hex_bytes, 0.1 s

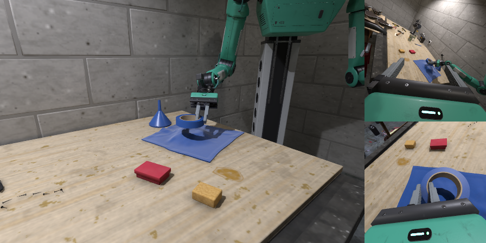R 72 231 727, -19 62 -76, -97 1 24, 20. L 578 16 588, -99 7 -8, -10 -40 91, 110. Camera 323, 0 31 95, 100 1 0

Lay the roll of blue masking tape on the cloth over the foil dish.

75C8067CF800800800FEB800800801800800800000
